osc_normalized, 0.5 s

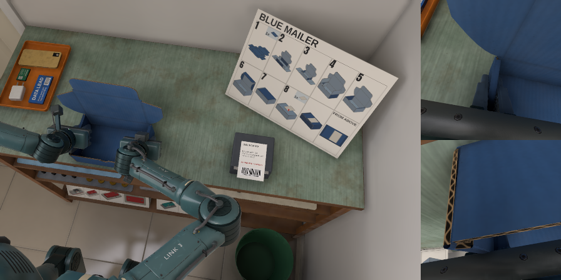R 534 -145 23, 63 1 -78, -4 100 -1, 9. L 528 65 35, 65 4 -76, 3 -100 -2, 10. Base. Camera 156 -402 984, 40 7 -92, 19 -98 1

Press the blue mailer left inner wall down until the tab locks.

[0.007, 0.001, 0.025, 0.000, 0.000, 0.000, 1.00, -0.003, -0.007, 0.086, -0.004, 0.003, 0.001, 0.57, 0.000, 0.000, 0.000]
